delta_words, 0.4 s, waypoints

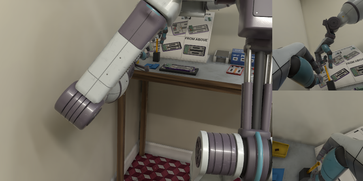R 128 312 1567, -4 100 5, -69 -6 72, 21, tips 21 29 153, 22 87 155, 8 54 93. L 69 349 1432, 44 36 82, 4 91 -42, 0, tips 22 -45 154, 25 -71 155, 9 -55 93. Base. Camera 1254, 1 37 93, 100 -3 0

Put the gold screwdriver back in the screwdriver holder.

R up 29 tipaway 0 open 5t500497500i499503500m500500500 L right 0 open 1t500500500i500500501m500499500 B500500500
